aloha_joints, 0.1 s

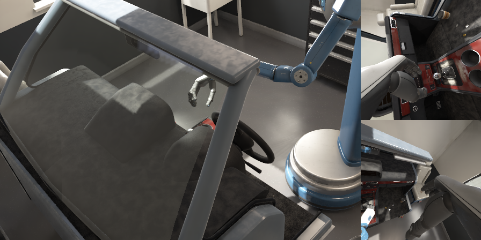R joints 108 14 -69 71 -113 98 -128, 842 6 1772, 0 0 -100, 100 0 0, 136, tips 21 -15 175, 30 148 177, 6 149 178, -18 150 173, -40 147 146. L joints 26 11 -33 78 -29 -74 5, 830 282 1064, 8 76 -65, -98 17 8, 60, tips 21 -50 177, 30 -130 178, 6 -133 178, -18 -114 173, -39 -106 155. Torso joints 755. Camera 672 2044 2513, 13 -74 -66, -99 -6 -13
[0.453, 0.198, -0.572, 1.364, -0.509, -1.283, 0.094, 0.44, 0.021, -0.050, 0.177, 0.030, -0.130, 0.178, 0.006, -0.133, 0.178, -0.018, -0.114, 0.173, -0.039, -0.106, 0.155, 1.886, 0.246, -1.208, 1.246, -1.972, 1.717, -2.232, 1.00, 0.021, -0.015, 0.175, 0.030, 0.148, 0.177, 0.006, 0.149, 0.178, -0.018, 0.150, 0.173, -0.040, 0.147, 0.146, 0.755]

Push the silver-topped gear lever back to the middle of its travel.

[0.456, 0.151, -0.521, 1.238, -0.488, -1.174, 0.234, 0.37, 0.021, -0.051, 0.177, 0.030, -0.119, 0.178, 0.006, -0.122, 0.178, -0.018, -0.103, 0.173, -0.039, -0.095, 0.155, 1.887, 0.246, -1.207, 1.246, -1.971, 1.718, -2.232, 1.00, 0.021, -0.015, 0.175, 0.030, 0.148, 0.177, 0.006, 0.149, 0.178, -0.018, 0.150, 0.173, -0.040, 0.147, 0.146, 0.755]
